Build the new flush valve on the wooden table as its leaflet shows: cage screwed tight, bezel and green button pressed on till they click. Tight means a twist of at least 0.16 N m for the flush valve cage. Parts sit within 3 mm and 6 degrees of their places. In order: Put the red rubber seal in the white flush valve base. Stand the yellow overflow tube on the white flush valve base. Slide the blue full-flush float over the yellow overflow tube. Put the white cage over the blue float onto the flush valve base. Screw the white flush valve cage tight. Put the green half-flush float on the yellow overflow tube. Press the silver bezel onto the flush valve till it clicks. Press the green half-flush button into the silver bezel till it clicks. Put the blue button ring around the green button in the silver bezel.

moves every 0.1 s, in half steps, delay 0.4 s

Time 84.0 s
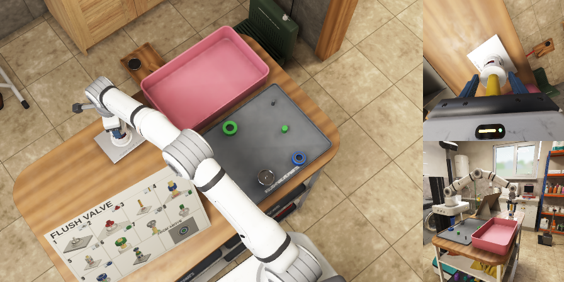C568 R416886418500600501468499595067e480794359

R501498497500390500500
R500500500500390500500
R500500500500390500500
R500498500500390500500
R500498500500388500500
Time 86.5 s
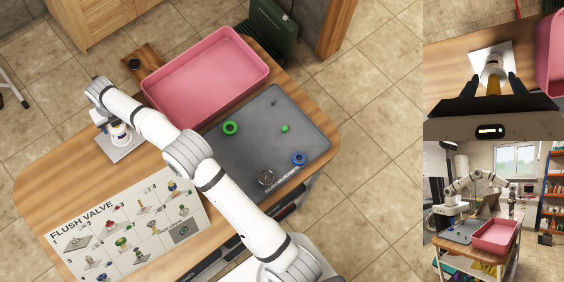C568 R416886418500600500586500551067e480794359

R500500500500500500460
R500500500500500500490
R500500500500500500490
R500500500500500500490
hold
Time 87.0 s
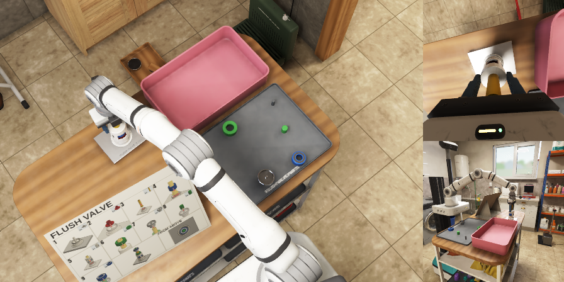C568 R416885418500600500586500552058e480794359

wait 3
R500500500500544500500
R500500500500586500500
R500502500500602500500
R500502500500604500500
R500502500500604500500
R500502500500604500500
R500502500500604500500
R500502500500604500500
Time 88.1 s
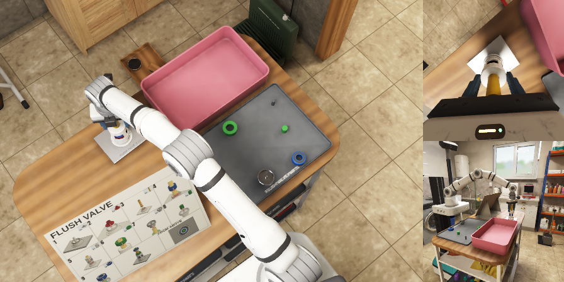C568 R416885418500600500600500504058e480794359

R500502500500604500500
R500502500500606500500
R500502500500606500500
R500502500502604499500
R500502500502604499500
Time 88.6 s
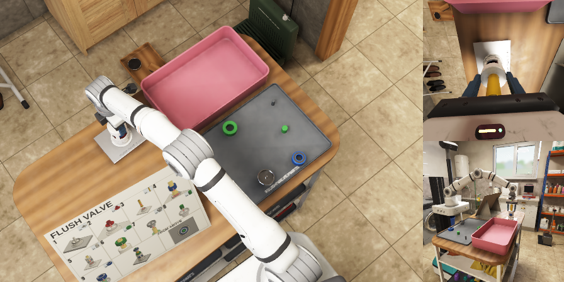C568 R416886418500600500560500420058e480794359

R500502500500604500500
R500502500500604500500
R500502500500604500500
R500502500499604498500
R500502500499604498500
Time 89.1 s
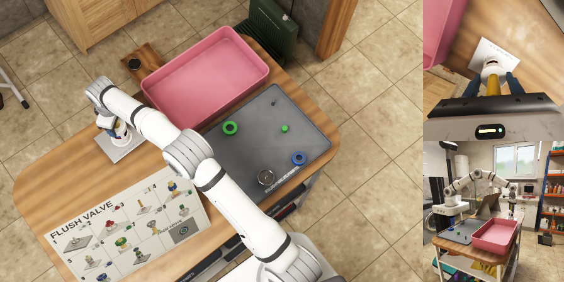C568 R416886418499600500467500406058e480794359

R500502500502604499500
R500502500502604499500
R500502500499604498500
R500502500499604498500
R500502500499604498500
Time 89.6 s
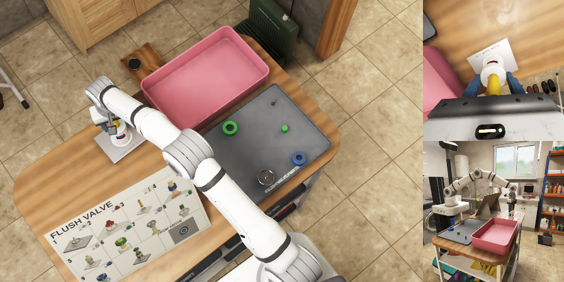C568 R416886418499600500403499474058e480794359

R500502500499602498500
R500502500499586498500
R500502500499566498500
R500502500499556498500
R500502500499556498500
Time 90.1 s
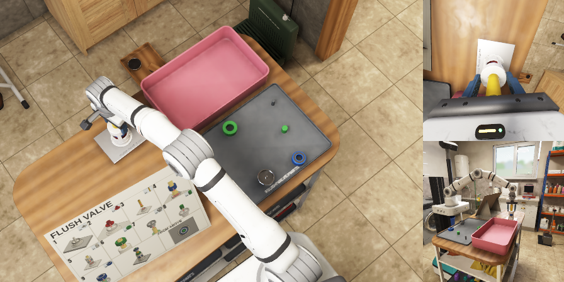C568 R416886418499600500424499565058e480794359

R500502500499556498500
R500502500499552498500
R500502500500534500500
hold
hold
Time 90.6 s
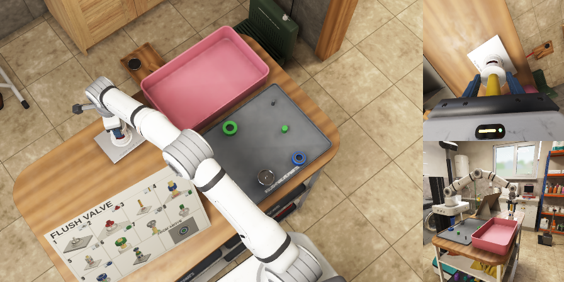C568 R416886418499600501480499598058e480794359

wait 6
R500500500500502500515
hold
hold
hold
hold
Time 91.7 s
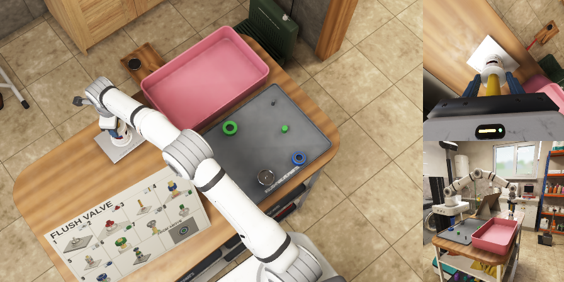C568 R416886418500600501504499600058e480794359

hold
R500494500
R500482500
R502460499
R502436499
R500420500
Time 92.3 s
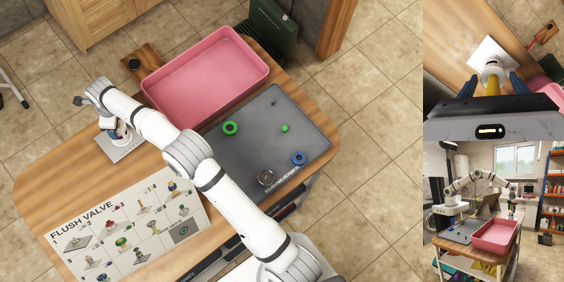C568 R416886418500600501505499600073e480794359

R500418500
R504432500498502501500
R516452500499504503500
R539468501499506507500
R567480501501512513500
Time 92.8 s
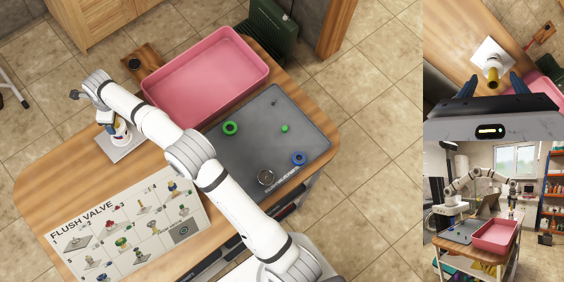C568 R416874418500600501505499600073e482789357

R588490501503518517504
R598498500503522521500
R597504501505526525500
R594506505507526526500
R590508505507526526500
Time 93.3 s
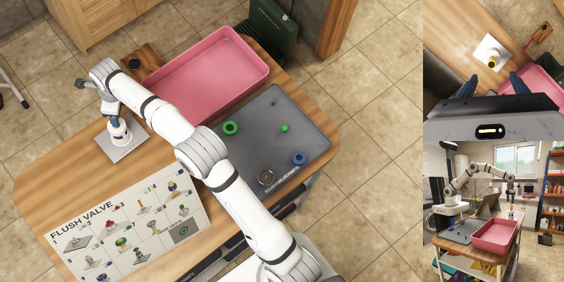C568 R424862418494600501510500599073e491778354

R584512503509526525500
R581516505511526524500
R579516506511528524504
R575518506510526522500
R569520505511524519500
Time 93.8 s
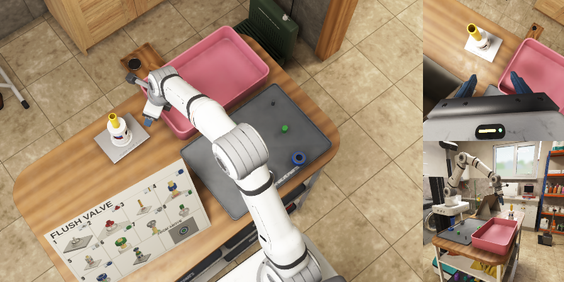C568 R449863419472596509533500595077e512761348

R565520505512522518500
R558522506512520514500
R553522505511518512500
R550522504511518512500
R551524506512518514504
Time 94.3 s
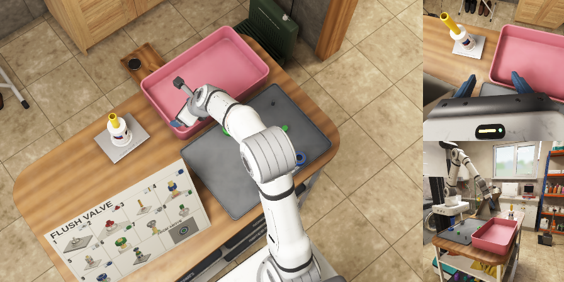C568 R470868421457586527554501584081e524754343

R554528506512518514500
R558534509514518513500
R565550510517522514500
R570564511519524514500
R566576511518522513500
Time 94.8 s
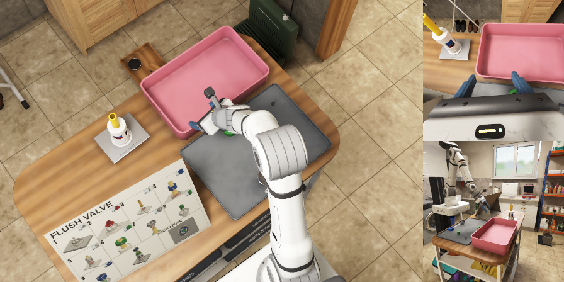C568 R485874422452576544568501573082e530754345

R552580510515520510500
R531574506510512506500
R515560503506506503500
R505538502
R503522501
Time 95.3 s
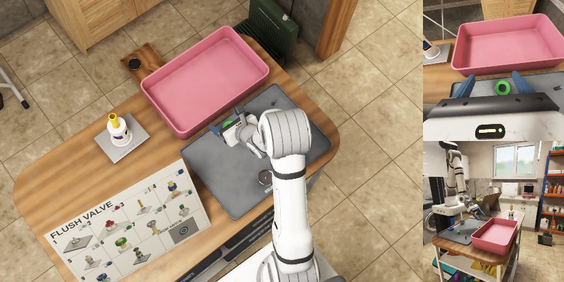C568 R502888425454562564581500559085e535764361

R500512500
R500508500
hold
hold
R500498500500500500493
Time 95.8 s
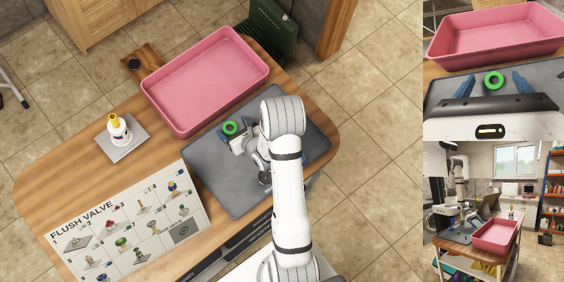C568 R507902426456557570584500554085e535777375

R498502501
R497506504
R496508505500500500485
R496510505
R497510504500500500494
R497510504
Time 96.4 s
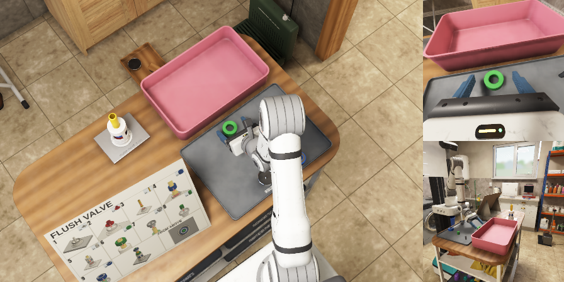C568 R507904426456557570584500553084e535778376

R497510504
R497508504
hold
hold
hold
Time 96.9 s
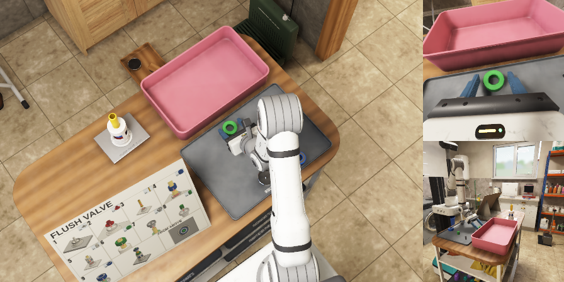C568 R506906428456557570585500553063e534781377

hold
R500500500500500500460
R500500500500500500460
R500500500500500500460
hold
R499498498500500500460
R499498498500500500490
R500498500500500500490
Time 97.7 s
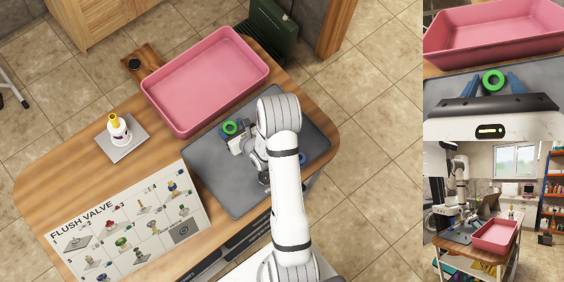C568 R505907428456557570585500553063e533782378

R500488500500500500490
R500474500
R495450498500498500500
R486430499500496500500
R471416498499490498500
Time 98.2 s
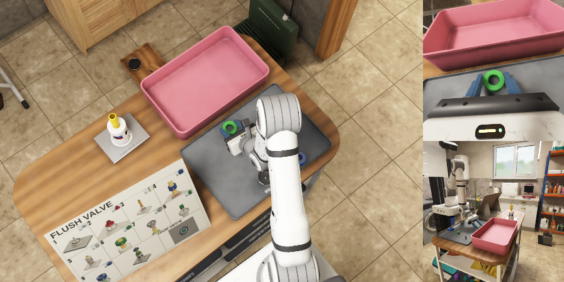C568 R505907428456557570585500553048e533782378

R454410496500484500500
R437414494500478500500
R423424493500476500500
R414434493500474500500
R407442490498470501500
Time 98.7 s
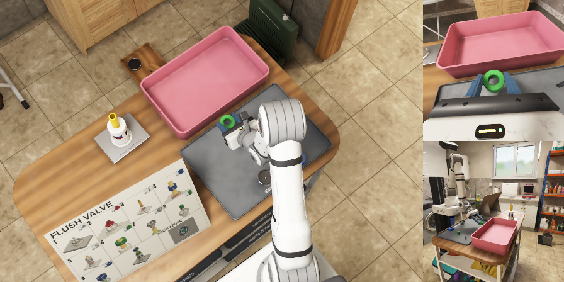C568 R502893428454557568582500557048e533769367

R403450490498468501500
R400456489501468502500
R397462489501468502500
R395468488500468500500
R395472488500470500500
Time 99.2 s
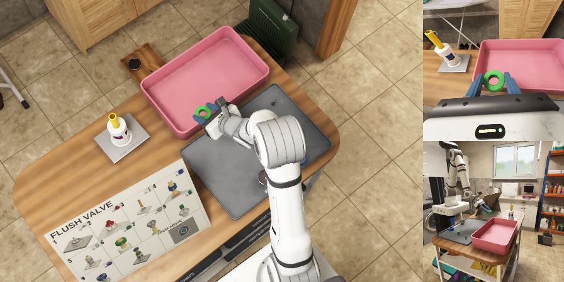C568 R481873425440557555567500574048e529758351

R395476488499472503500
R393480489499474503500
R393484489501476502500
R395488488500480500500
R400492489500484500500
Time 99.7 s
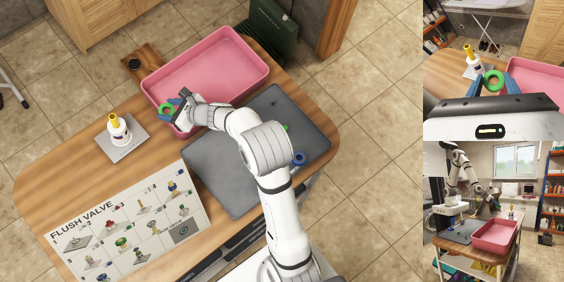C568 R453863422426558536543500590048e522758348

R418496493501490502500
R438500496
R461502496
R477502497500500500500
R488502500
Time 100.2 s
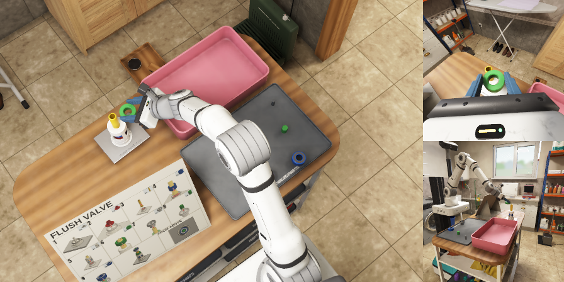C568 R424859419421558520524500597048e510763351

R493502499
hold
hold
hold
hold
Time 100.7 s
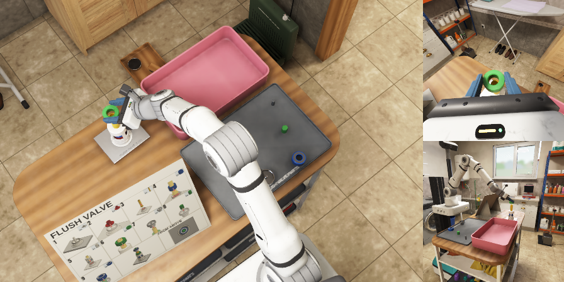C568 R414860418420557518522500597048e505766351

R504506503
R505512504
R504516503
R500514500
R499516498
R500518500
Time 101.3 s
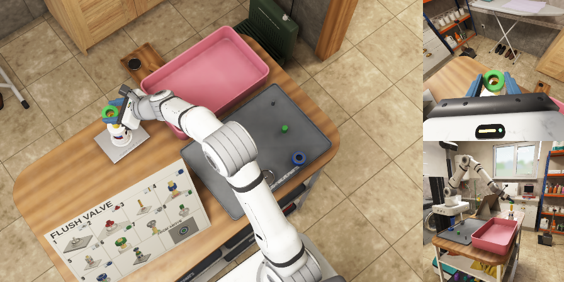C568 R414860418420557518522500597048e504767352

R502526499
R502536499
R500544500
R500546500
R502540499
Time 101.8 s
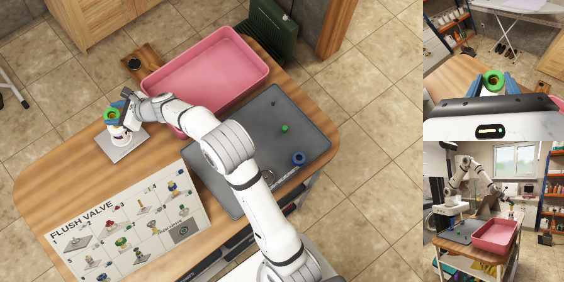C568 R414865418420557518522500597048e503769354

R501530497
R501520497
R500512500
hold
hold
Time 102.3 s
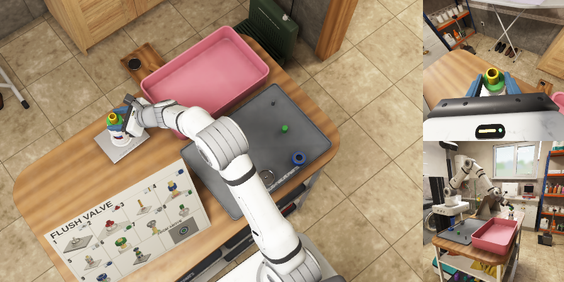C568 R414876418420557518522500597048e500774358

hold
R500500500500500500516
hold
hold
hold
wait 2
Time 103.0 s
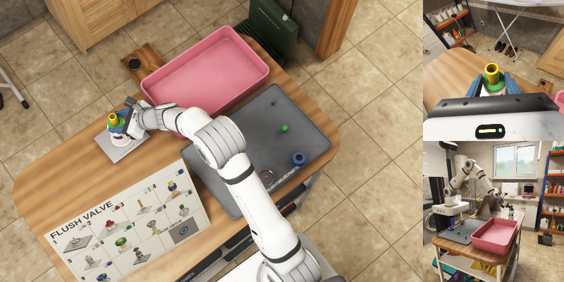C568 R414879418420557518522500597048e499776359

R505496497
R513490495
R530478492
R547464490
R565464484
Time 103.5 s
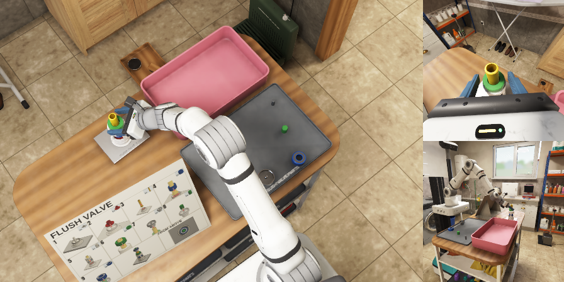C568 R414879418420557518522500597064e499776359

R578472479
R588486474
R595498470499498498500
R600506469499498498505
R600510469
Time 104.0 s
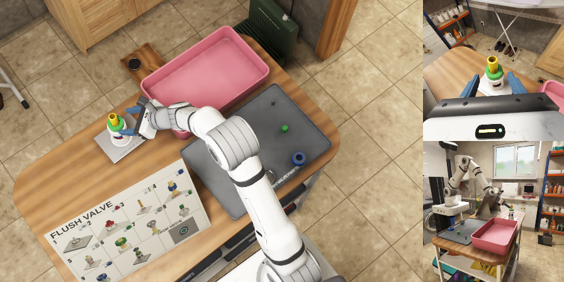C568 R426872415420557519523500597064e506769356

R599514468499500498500
R601518467
R600520469499498498503
R600522469
R597524469498498497504
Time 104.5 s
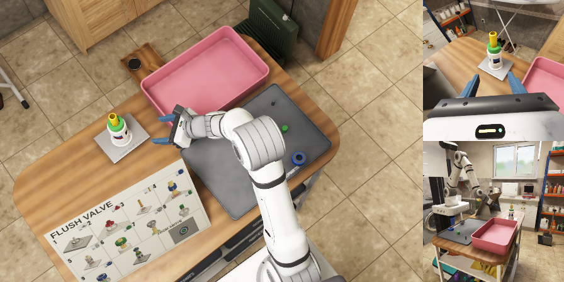C568 R452872408420557518522500598068e519761352

R596524467
R597524469499500498503
R597526469
R597528469499498498503
R597530469
